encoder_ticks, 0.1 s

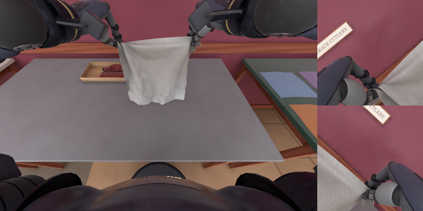R joints 134 49 -97 133 64 -72 78, 474 -106 362, 50 7 -87, 84 22 50, 0, tips 16 43 126, 25 52 126, 8 52 127, -10 43 56, -22 41 51. L joints 106 55 -67 137 56 -82 70, 473 129 362, 54 -13 -83, -80 20 -56, 0, tips 15 -35 125, 24 -48 125, 8 -49 127, -10 -43 56, -22 -41 51. Torso joints 606. Base. Head 0 54. Camera 123 0 507, 58 0 -81, 0 -100 0
3574,2611,947,3566,2772,1225,2940,0,16,43,126,25,52,126,8,52,127,-10,43,56,-22,41,51,3251,2673,1282,3609,2683,1118,2840,0,15,-35,125,24,-48,125,8,-49,127,-10,-43,56,-22,-41,51,606,0,0,2048,2049,2666

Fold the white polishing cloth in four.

3574,2612,947,3566,2772,1225,2940,0,17,66,117,22,43,122,6,41,121,-10,43,56,-21,41,51,3251,2674,1283,3609,2684,1118,2839,0,17,-56,117,21,-40,121,6,-38,121,-11,-42,56,-21,-41,52,606,0,0,2048,2049,2666
